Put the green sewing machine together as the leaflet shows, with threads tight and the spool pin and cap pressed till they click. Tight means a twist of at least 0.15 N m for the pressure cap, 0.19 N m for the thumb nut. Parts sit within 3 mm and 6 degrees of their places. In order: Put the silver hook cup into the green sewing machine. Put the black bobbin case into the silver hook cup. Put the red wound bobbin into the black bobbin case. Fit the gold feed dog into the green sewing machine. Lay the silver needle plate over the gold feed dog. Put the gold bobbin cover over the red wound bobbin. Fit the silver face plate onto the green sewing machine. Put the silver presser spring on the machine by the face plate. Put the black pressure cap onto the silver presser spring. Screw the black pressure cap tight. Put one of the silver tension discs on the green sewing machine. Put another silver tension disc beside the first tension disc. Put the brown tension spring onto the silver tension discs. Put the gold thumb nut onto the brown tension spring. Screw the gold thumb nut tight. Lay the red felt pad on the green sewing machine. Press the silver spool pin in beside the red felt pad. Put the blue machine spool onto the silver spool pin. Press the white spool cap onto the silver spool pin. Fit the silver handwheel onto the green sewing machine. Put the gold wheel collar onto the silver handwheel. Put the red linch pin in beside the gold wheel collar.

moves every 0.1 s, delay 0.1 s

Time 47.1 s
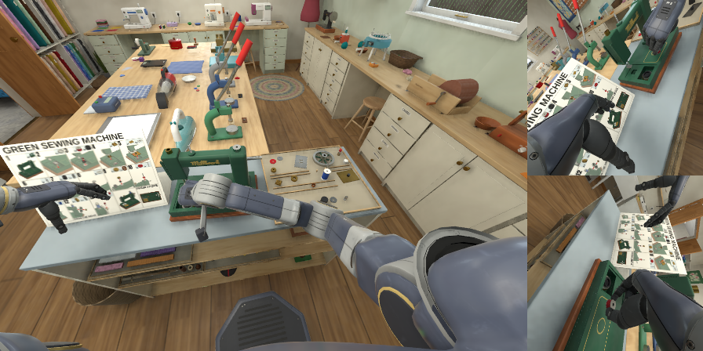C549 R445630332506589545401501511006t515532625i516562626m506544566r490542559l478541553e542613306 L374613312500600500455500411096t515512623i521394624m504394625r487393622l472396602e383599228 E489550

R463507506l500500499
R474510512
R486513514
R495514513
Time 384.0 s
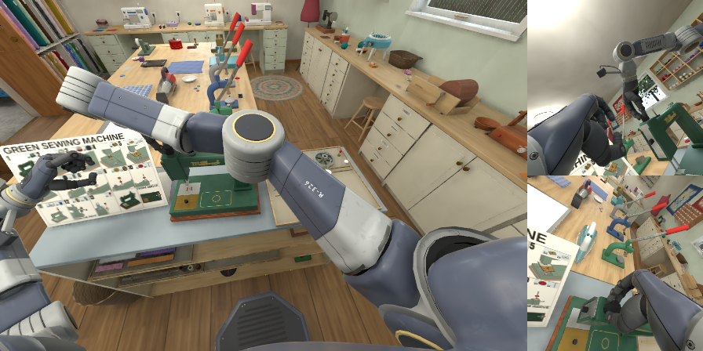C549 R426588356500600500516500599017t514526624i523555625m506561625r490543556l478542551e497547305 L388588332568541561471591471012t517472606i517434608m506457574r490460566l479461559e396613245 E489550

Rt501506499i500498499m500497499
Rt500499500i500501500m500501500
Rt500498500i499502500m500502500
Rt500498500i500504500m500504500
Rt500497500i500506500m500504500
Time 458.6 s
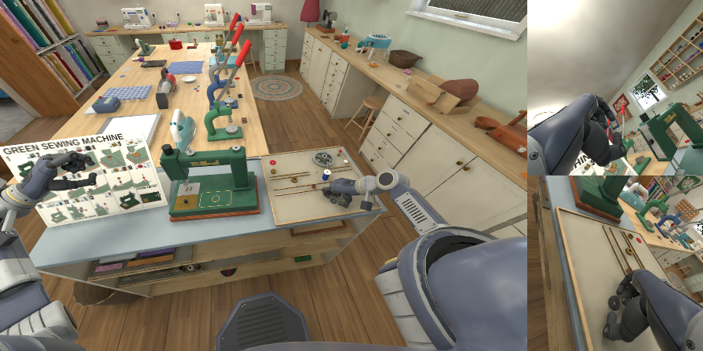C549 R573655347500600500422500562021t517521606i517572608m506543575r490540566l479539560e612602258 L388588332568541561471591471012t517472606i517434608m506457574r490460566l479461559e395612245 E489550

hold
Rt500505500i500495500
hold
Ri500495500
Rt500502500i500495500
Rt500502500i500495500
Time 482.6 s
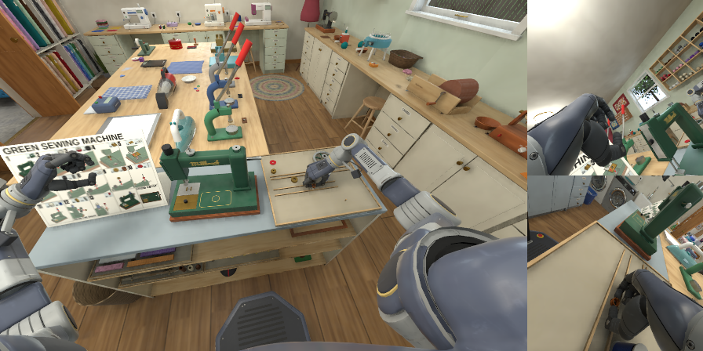C549 R555655366500600500401500485006t518531607i518560608m506543574r490540566l478539560e597596299 L388588332568541561471591471012t517472606i517434608m506457574r490460566l479461559e395612245 E489550

Rt500501498i501498498m500500499r500500499l500500499
Rt500502498m500500497r500500497l501500497
R500498500
R500496499t500501500i500498500m500500497r500500497
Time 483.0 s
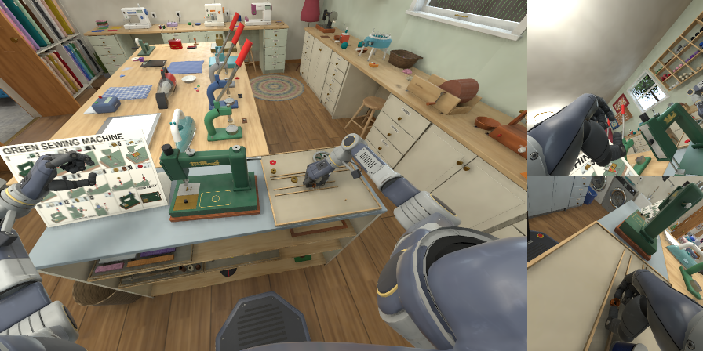C549 R555655366500600500401500485005t518532606i519559607m506543572r491540564l479539558e597596300 L388588332568541561471591471012t517472606i517434608m506457574r490460566l479461559e395612245 E489550

R500493499m500500497r499500497l500501498
R501491499r499501498
R501489498
R500488498e504493502
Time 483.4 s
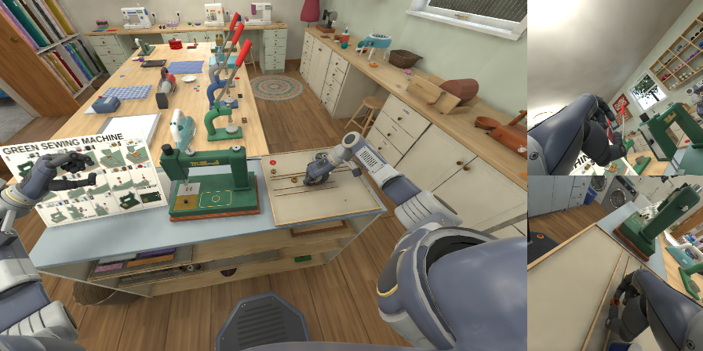C549 R555652366500600500401500485005t518532606i518560608m506543569r490541561l479540555e597595299 L388588332568541561471591471012t517472606i517434608m506457574r490460566l479461559e395612245 E489550

R500491499
R501496499
hold
hold
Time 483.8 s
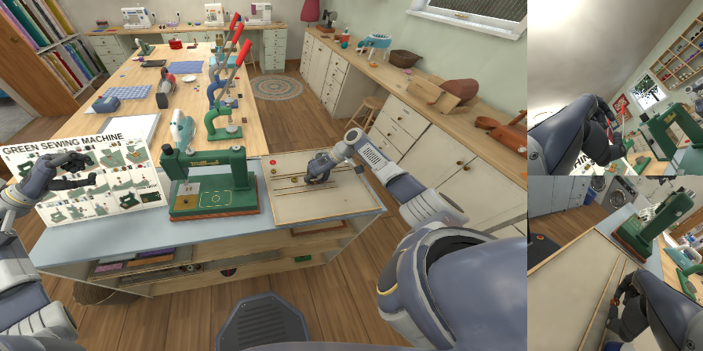C549 R555649366500600500401500485005t518532606i518559608m506543568r490541561l479540555e599593300 L388588332568541561471591471012t517472606i517434608m506457574r490460566l479461559e395612245 E489550

R499495498500501500500
R498490498
R496482498500502500500
R495475498500503500500
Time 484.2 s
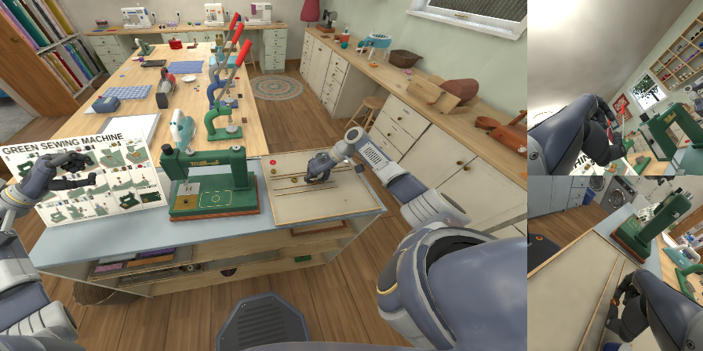C549 R555646366500600500401500487005t518532606i518559608m506543568r490541561l479540555e600592299 L388588332568541561471591471012t517472606i517434608m506457574r490460566l479461559e395612245 E489550

R493467498500503500500
R492461498500504500500e506485503
R491457496500504500500e507482503
R491455496500504500500e506482504
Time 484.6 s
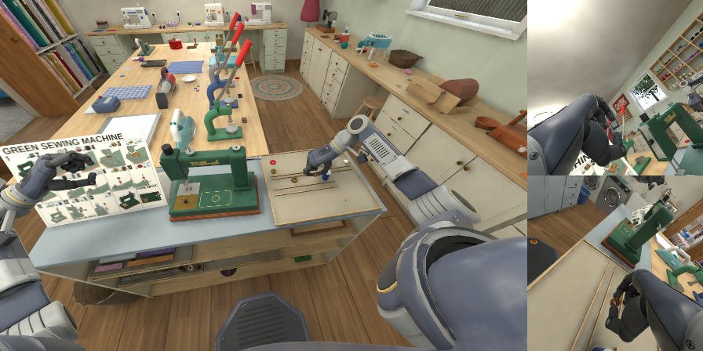C549 R551631365500600500400500492005t518532606i518559608m506543568r490541561l479540555e603586299 L388588332568541561471591471012t517472606i517434608m506457574r490460566l479461559e395612245 E489550

R487457496500505500500e503484505
R482462496499506500500e501486506
R473468495499507501500e498488508
R465472495500508501500e495489510
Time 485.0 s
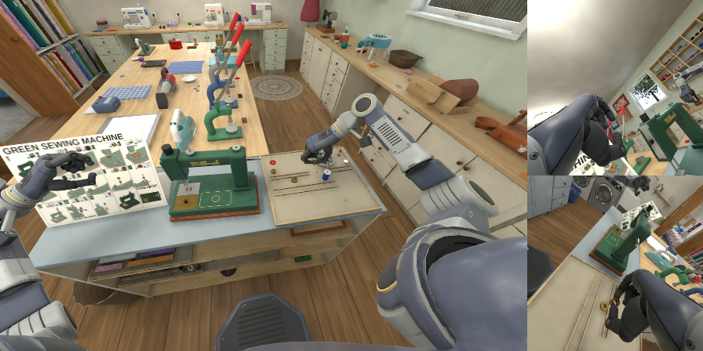C549 R546615364501600500400501499005t518532606i518559608m506543568r490541561l479540555e604581301 L388588332568541561471591471012t517472606i517434608m506457574r490460566l479461559e395612245 E489550

R461473495500509500500e492488512
R461473494500509500500e491486514
R461473495500509500500
R462474496500509500500
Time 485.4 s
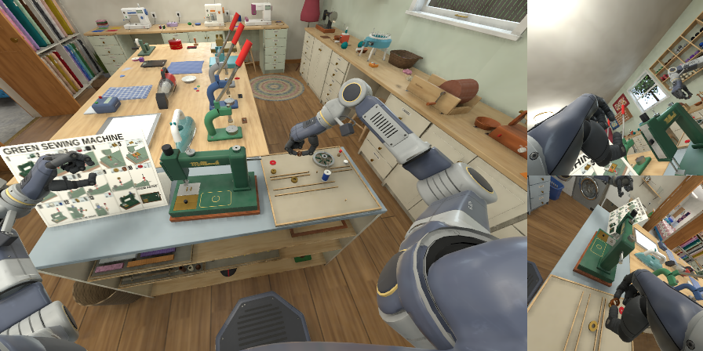C549 R529603362500600500401500512005t518532606i518559608m506543568r490541561l479540555e602576306 L388588332568541561471591471012t517472606i517434608m506457574r490460566l479461559e395612245 E489550

R463474496501509501500
R464474496501508501500e484480516
R464474495500508500500e483477516
R462475494500509500500e480477516
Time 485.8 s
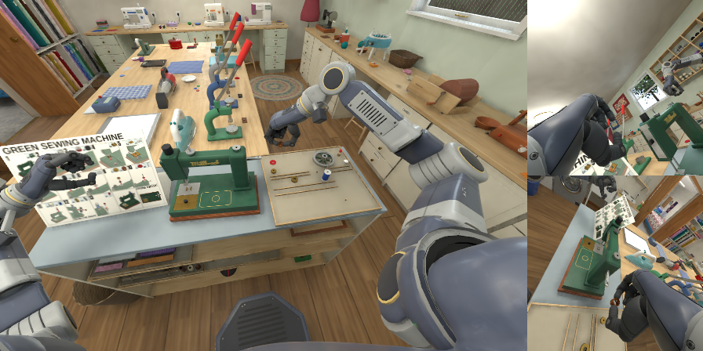C549 R511590360500600500404500526005t518532606i518559608m506543568r490541561l479540555e593565315 L388588332568541561471591471012t517472606i517434608m506457574r490460566l479461559e395613245 E489550

R462476494500509501500e477478516
R463477495500509501500e474478515
R461485496500508500500e472482514
R458492496501508500500e468484514
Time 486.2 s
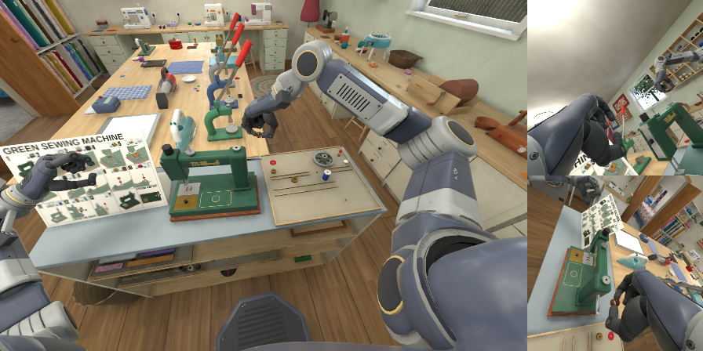C549 R496581359500600499407500538005t518532606i518559608m506543568r490541561l479540555e586557320 L388588332568541561471591471012t517472606i517434608m506457574r490460566l479461559e395612245 E489550

R456498496501507500500e466488513
R455501496500507501500e463490512
R455503498500507501500e461492510
R456504500501507500500t501502500i501496498r500500499l500500499e459493508
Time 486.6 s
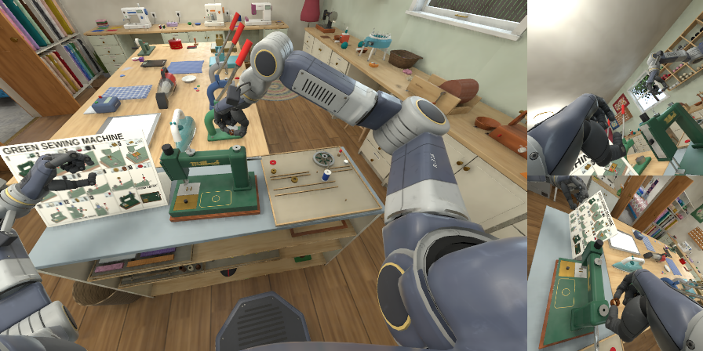C549 R473580357500600499413501549005t518532606i518559608m506543568r490541561l479540555e567551326 L388588332568541561471591471012t517472606i517434608m506457574r490460566l479461559e395613245 E489550

R457504500501507500500m500501499e458494505
R457505499501507501500t501503499i501495497m500501498r500501498e458496503
R462508498500506501500r500501498l500500498e462499501
R469511497500505501500i500495498m500500498r500501498
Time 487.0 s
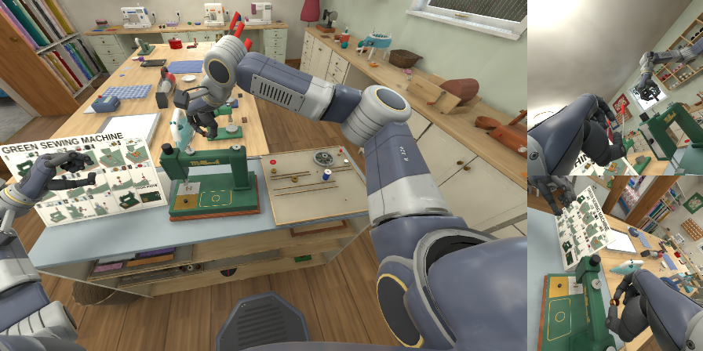C549 R456581358500600500418501557005t519532607i519559608m506544567r490541560l478541554e553548328 L388588332568541561471591471012t517472606i517434608m506457574r490460566l479461559e395612245 E489550

R477513497501504500500m500500498
R485513497501503500500
R492509497t499501499i500497498m500500501l501500500
R497504499r500500501l501500501
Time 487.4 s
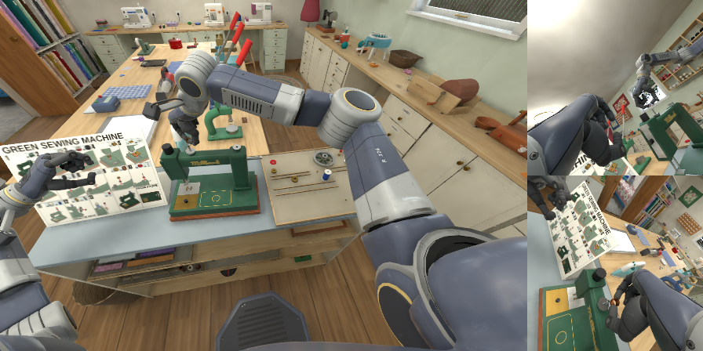C549 R445587357501600500422501562004t519532607i518559608m506544565r490542558l478541553e542549328 L388588332568541561471591471012t517472606i517434608m506457574r490460566l479461559e395612245 E489550

R500501499m500500502
Ri501496499r500499502l500500502
hold
hold
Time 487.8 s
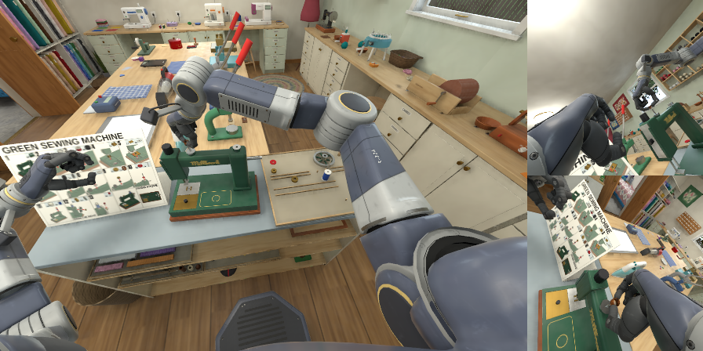C549 R443588357500600500422500562004t518532606i518559608m506544567r490541560l479541554e541550327 L388588332568541561471591471012t517472606i517434608m506457574r490460566l479461559e395612245 E489550

hold
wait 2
R502499499
R503499499
hold
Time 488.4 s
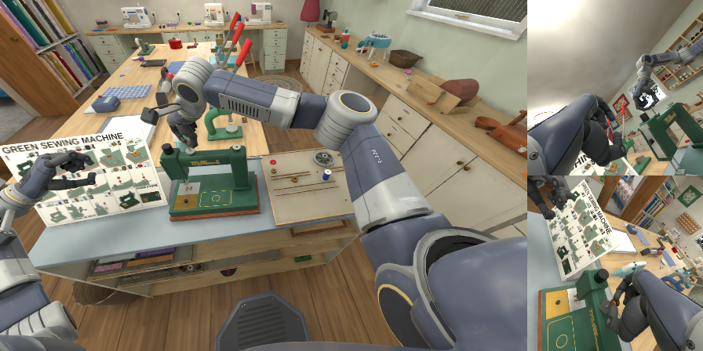C549 R444588357500600500422500562004t518532606i519559608m506544567r490541560l478541555e541550327 L388588332568541561471591471012t517472606i517434608m506457574r490460566l479461559e395612245 E489550

hold
hold
R501501499
R502503499
R502505499
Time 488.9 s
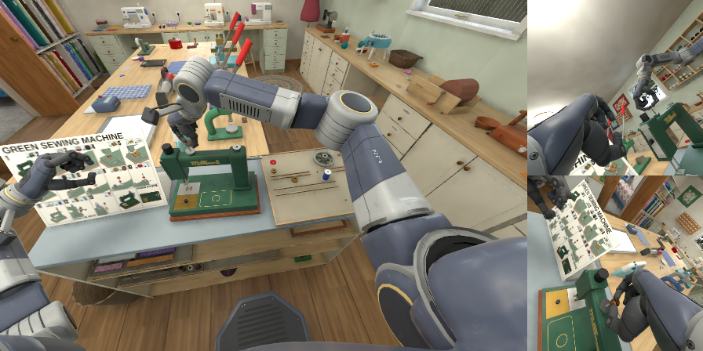C549 R444588357500600500422500562004t518532606i519559608m506544567r490541560l478541555e541550328 L388588332568541561471591471012t517472606i517434608m506457574r490460566l479461559e395612245 E489550

R502507499
R502509499
R502509499
R501507499
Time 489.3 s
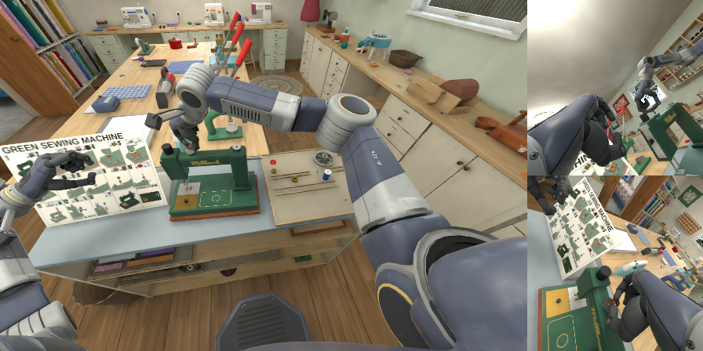C549 R444592357500600500422500562004t518532606i519559608m506544567r490541560l478541555e542552328 L388588332568541561471591471012t517472606i517434608m506457574r490460566l479461559e395612245 E489550

R501505499
R501504499
R502503499
hold
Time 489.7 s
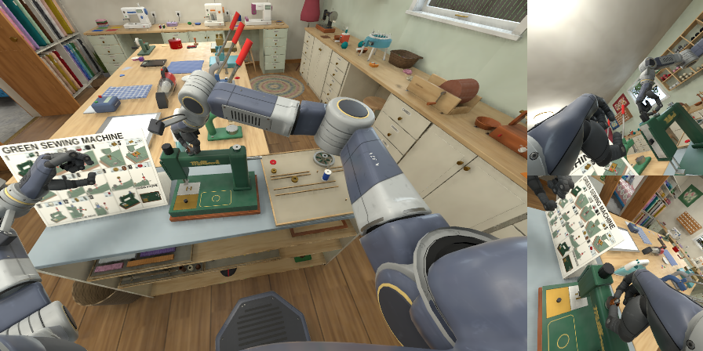C549 R444595357500600500422500562004t518532606i519559608m506544567r490541560l478541555e542554328 L388588332568541561471591471012t517472606i517434608m506457574r490460566l479461559e395612245 E489550

R502500499
hold
hold
hold
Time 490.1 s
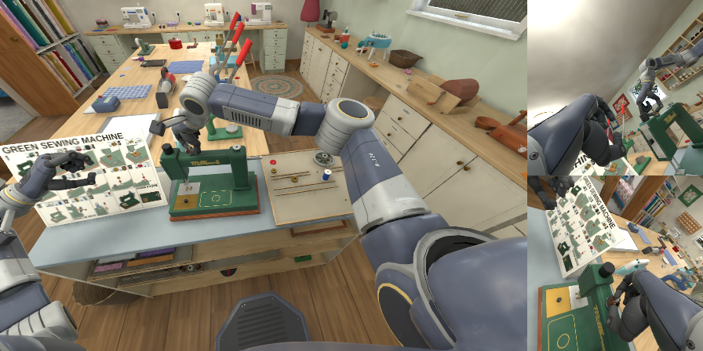C549 R444595357500600500422500562004t518532606i519559608m506544567r490541560l478541555e542554328 L388588332568541561471591471012t517472606i517434608m506457574r490460566l479461559e395612245 E489550

Rt500501500i500498499
Rt500500501i500499500
Rt500498500i500502500
Rt500497500i500503500
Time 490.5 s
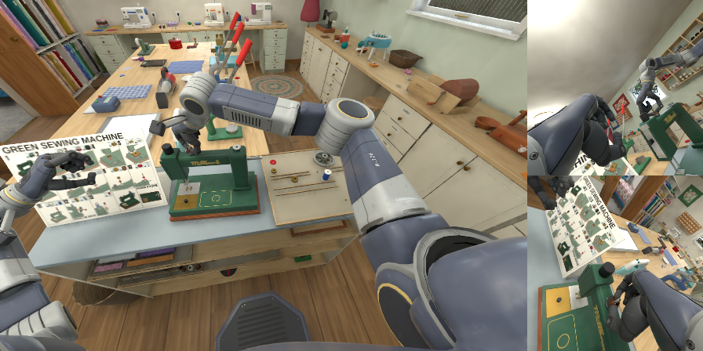C549 R444595357500600500422500562005t518532607i518559608m506544567r490541560l478541555e542554328 L388588332568541561471591471012t517472606i517434608m506457574r490460566l479461559e395612245 E489550

Rt500496499i500504500
Rt499495501i499506500m500500502r500500501l500500501
Rt500498500i499506500m500499504r500499503l500500502
Ri499505500m500499505r500499504
